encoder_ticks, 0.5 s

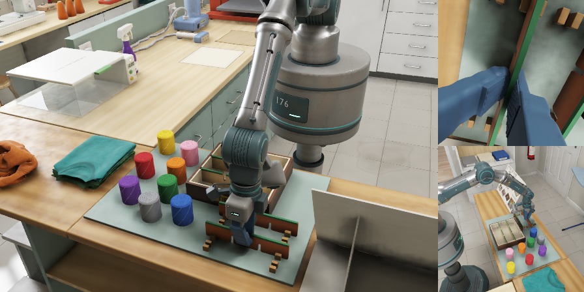R joints -21 68 67 0 45 -89, 672 252 33, 0 0 -100, -94 -34 0, 4. Torso joints 355. Base. Camera 1172 685 703, -59 -60 -53, -70 72 -4
1804,2818,2808,2049,2565,1040,4,355,0,0,2048

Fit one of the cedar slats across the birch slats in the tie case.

1807,2738,2888,2047,2566,1118,0,355,0,0,2048
